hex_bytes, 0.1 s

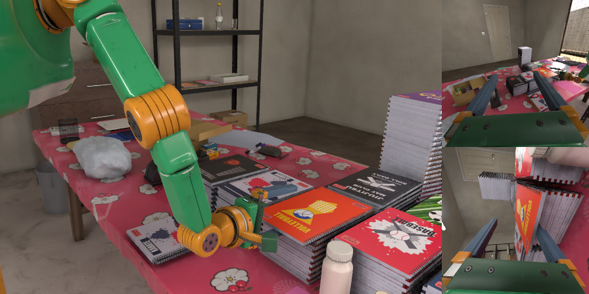R 132 349 657, 72 16 68, -14 99 -8, 80. L -446 77 888, 98 7 20, 20 -3 -98, 80. Camera 1070, 0 31 95, 100 0 0

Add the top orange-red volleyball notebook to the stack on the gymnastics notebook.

8047FF8047EB7FD81380B800800800800800800000
